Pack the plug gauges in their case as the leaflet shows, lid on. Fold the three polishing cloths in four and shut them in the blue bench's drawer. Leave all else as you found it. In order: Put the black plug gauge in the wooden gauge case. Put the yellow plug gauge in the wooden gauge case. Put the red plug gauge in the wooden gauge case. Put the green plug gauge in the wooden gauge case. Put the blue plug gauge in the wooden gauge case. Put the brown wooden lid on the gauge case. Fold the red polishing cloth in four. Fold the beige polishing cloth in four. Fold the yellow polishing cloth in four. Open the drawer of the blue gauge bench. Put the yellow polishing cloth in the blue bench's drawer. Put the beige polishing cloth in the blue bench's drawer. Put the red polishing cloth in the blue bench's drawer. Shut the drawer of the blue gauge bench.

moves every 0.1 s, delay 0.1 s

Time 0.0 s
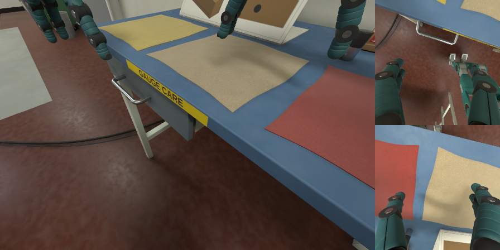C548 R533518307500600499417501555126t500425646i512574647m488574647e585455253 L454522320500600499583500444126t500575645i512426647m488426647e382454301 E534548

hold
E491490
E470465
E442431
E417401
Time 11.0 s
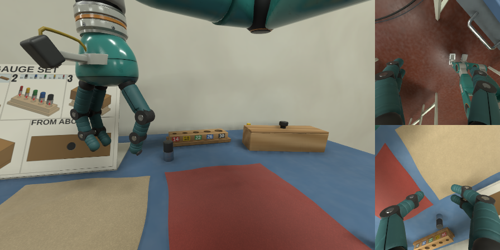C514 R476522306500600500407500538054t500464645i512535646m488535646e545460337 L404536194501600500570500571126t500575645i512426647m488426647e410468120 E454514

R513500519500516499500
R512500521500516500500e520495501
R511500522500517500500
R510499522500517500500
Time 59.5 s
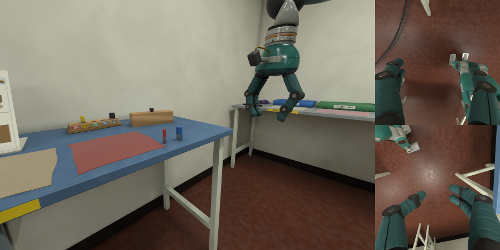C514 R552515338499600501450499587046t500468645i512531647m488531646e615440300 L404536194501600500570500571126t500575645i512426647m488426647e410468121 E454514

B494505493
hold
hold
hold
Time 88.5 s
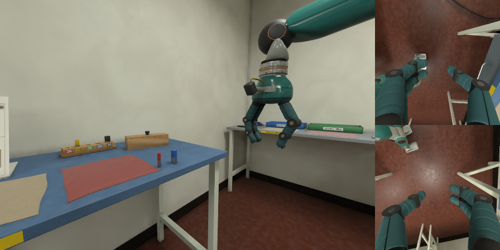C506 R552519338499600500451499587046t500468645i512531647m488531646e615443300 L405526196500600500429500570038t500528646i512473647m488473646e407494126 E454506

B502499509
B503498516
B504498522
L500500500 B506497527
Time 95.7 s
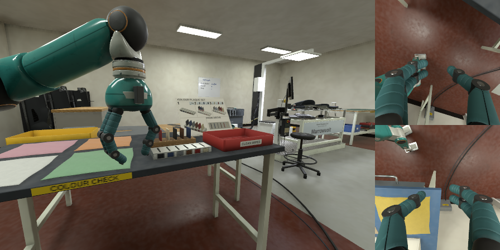C509 R613517173500600501588499547046t500468645i512531647m488531646e573442111 L475525324500600500572500569038t500528646i512473647m488473646e405493324 E546509

B499499486
B499498481
B498498475
B498498469
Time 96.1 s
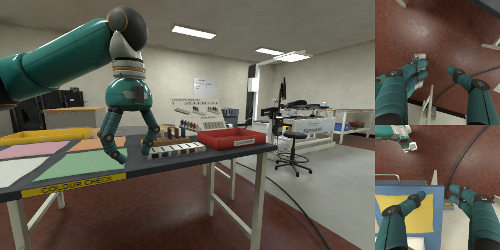C509 R613517173500600501588499547046t500468645i512531647m488531646e572442110 L475525324500600500572500569038t500528646i512473647m488473646e406493324 E546509

B497497464
B497497460
B497497456
B496496451
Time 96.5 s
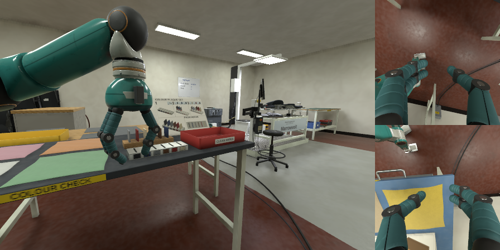C509 R613517173500600501588499547046t500468645i512531647m488531646e572442109 L475525324500600500572500569038t500528646i512473647m488473646e407493325 E546509

B496496446
B496496442
B495495438
B495495434
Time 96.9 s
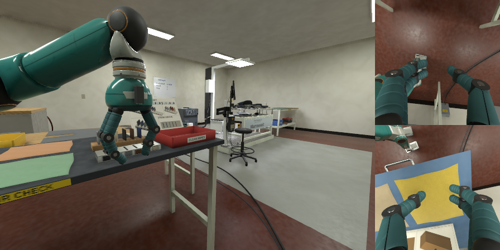C509 R613517173500600501588499547046t500468645i512531647m488531646e571442109 L475525324500600500572500569038t500528646i512473647m488473646e408493325 E546509

B495495431
B495495428
B494494425
B494494422
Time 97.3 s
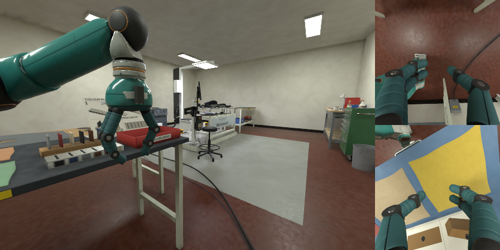C509 R613517173500600501588499547046t500468645i512531647m488531646e571441108 L475525324500600500572500569038t500528646i512473647m488473646e408493325 E546509

B494494420
B494494418
B493494417
B493494416
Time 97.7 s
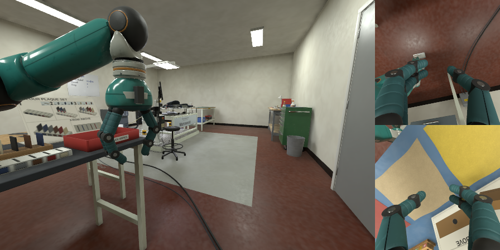C509 R613517173500600501588499547046t500468645i512531647m488531646e570441108 L475525324500600500572500569038t500528646i512473647m488473646e409493326 E546509

B494494415
B494494414
B493493414
B493493414
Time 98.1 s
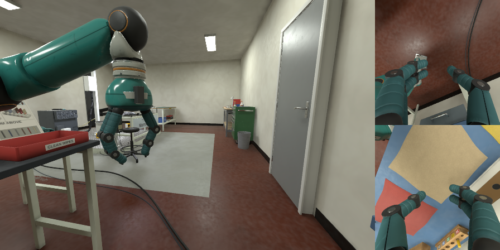C509 R613517173500600501588499547046t500468645i512531647m488531646e570441108 L475525324500600500572500569038t500528646i512473647m488473646e409493326 E546509

B494494415
B494494416
B494494417
B494494419
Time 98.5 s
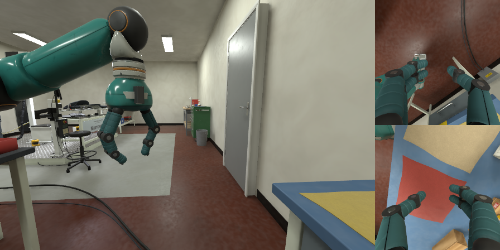C509 R613517173500600501588499547046t500468645i512531647m488531646e570441108 L475525324500600500572500569038t500528646i512473647m488473646e409493326 E546509

B494494421
B494494423
B494494425
B494495428
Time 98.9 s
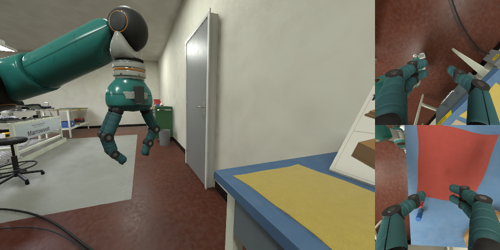C509 R613517173500600501588499547046t500468645i512531647m488531646e571442108 L475525324500600500572500569038t500528646i512473647m488473646e408493325 E546509

B495495431
B495495434
B495495438
B496496443
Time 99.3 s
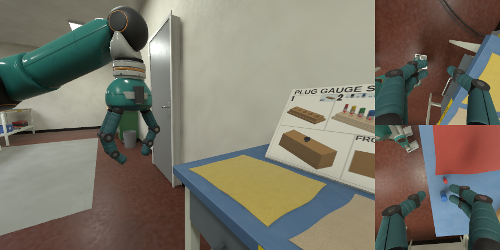C509 R613517173500600501588499547046t500468645i512531647m488531646e571441109 L475525324500600500572500569038t500528646i512473647m488473646e408493325 E546509

B496496447
B496496451
B497497455
B497497460
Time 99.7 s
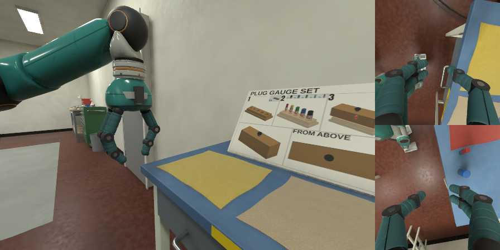C509 R613517173500600501588499547046t500468645i512531647m488531646e572442110 L475525324500600500572500569038t500528646i512473647m488473646e407493325 E546509

B497497466
B498498471
B499498476
B499498481
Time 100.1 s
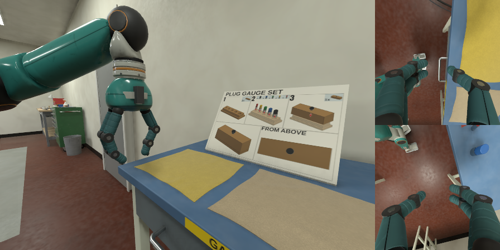C508 R613517173500600501588499547046t500468645i512531647m488531646e573442110 L475525324500600500572500569038t500528646i512473647m488473646e406493324 E546509

B499499486
B499500491
B500499497
B503496500
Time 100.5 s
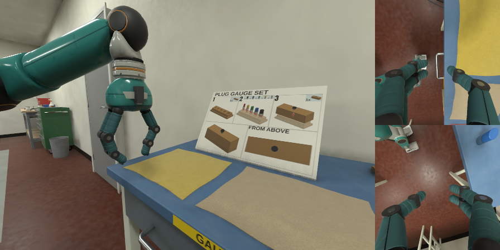C509 R613517173500600501588499547046t500468645i512531647m488531646e574442111 L475525324500600500572500569038t500528646i512473647m488473646e405493324 E546509

B507490501
B512482500
B516476500
B520471500
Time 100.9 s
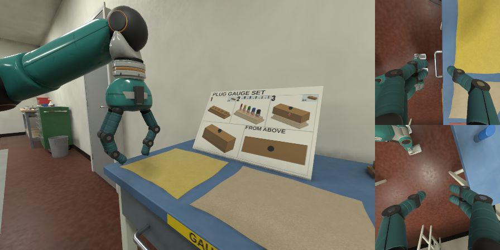C509 R613517173501600501588499547046t500468645i512531647m488531646e576442111 L475525324501600500572499569038t500528646i512473647m488473646e407493323 E546509

B522468501
B523467501
B523467500
B523468500
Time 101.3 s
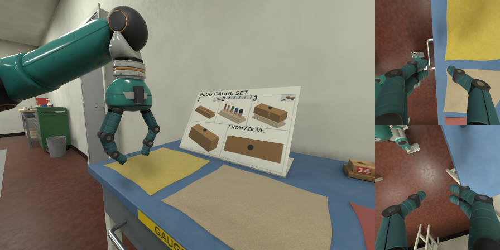C509 R613517173500600501588499547046t500468645i512531647m488531646e576442111 L475525324500600500572500569038t500528646i512473647m488473646e407493323 E546509

B521471500
B517475501
B513481501
B508488500
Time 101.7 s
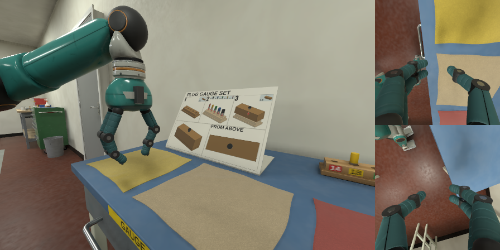C509 R613518173500600501588500547046t500468645i512531647m488531646e574442111 L475525324500600500572500569038t500528646i512473647m488473646e405493323 E546509

B504495500
hold
hold
hold
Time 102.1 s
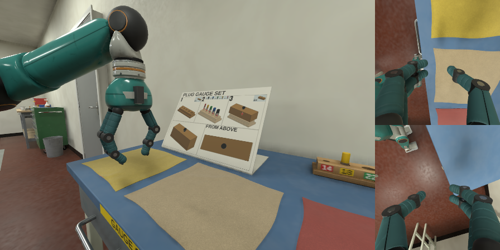C509 R613517173500600501588500547046t500468645i512531647m488531646e574442111 L475525324500600500572500569038t500528646i512473647m488473646e405493324 E546509

hold
hold
hold
hold
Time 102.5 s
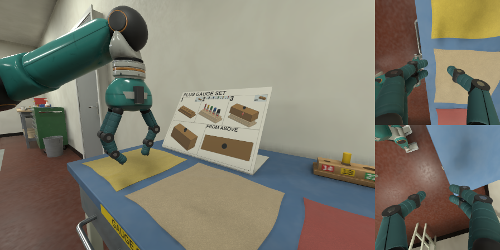C509 R613517173500600501588499547046t500468645i512531647m488531646e574442111 L475525324500600500572500569038t500528646i512473647m488473646e405493324 E546509

E496501
E479503
E451507
E419512
E389517
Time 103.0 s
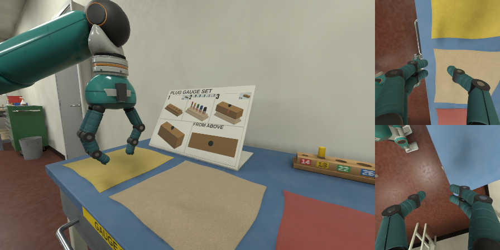C510 R621517193500600501579499561046t500468645i512531647m488531646e592441125 L459524318500600500559500581038t500528646i512473647m488473646e390492306 E536510

E366520
E351522
E346523
E352522
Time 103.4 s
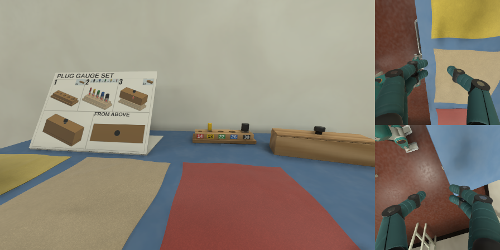C515 R618515266500600501530499596046t500468645i512531647m488531646e634439194 L414522276500600500502500600038t500528646i512473647m488473646e364490226 E501515

E368520
E394516
E426511
hold
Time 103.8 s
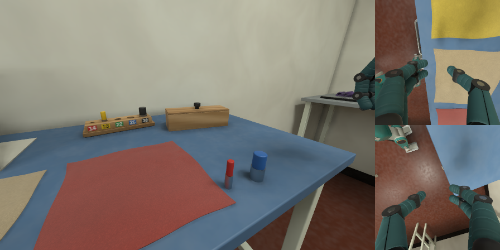C520 R584513317499600500480499598046t500468645i512531647m488531646e633437262 L401520227500600500454500589038t500528646i512473647m488473646e381488160 E472520

hold
hold
hold
hold
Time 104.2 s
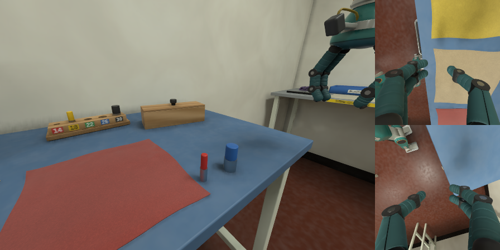C520 R578512322499600500474499596046t500468645i512531647m488531646e630437270 L401520220500600500448500586038t500528646i512473647m488473646e386488152 E469520

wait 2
R496500500500497500500t500504500i500495500m500496500
R492500500500493500500
R487500500500489500500t500504500
R484500500500487500500m500499500
